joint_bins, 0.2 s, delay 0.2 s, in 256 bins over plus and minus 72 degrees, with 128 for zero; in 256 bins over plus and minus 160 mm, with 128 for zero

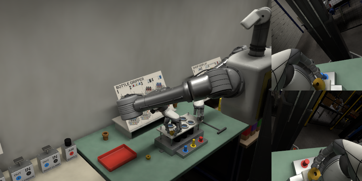R joints 59 56 -86 124 97 -53 -64, 400 -135 149, 0 -1 -100, -66 75 -1, 21, tips 15 31 134, 26 70 135, 6 68 135, -11 44 63. L joints 53 50 -75 119 99 -71 -78, 400 124 149, 0 -1 -100, 86 51 -1, 22, tips 15 -30 134, 26 -68 136, 7 -68 135, -11 -46 60. Torso joints 913. Base. Camera -432 1122 1016, 69 -59 -42, -66 -75 -1

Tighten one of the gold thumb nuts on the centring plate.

106 130 139 135 79 128 185 16 128 128 128 128 128 128 128 128 128 128 130 127 131 124 126 125 130 119 116 18 128 128 128 128 128 128 128 128 128 128 128 128 128 128 128 128
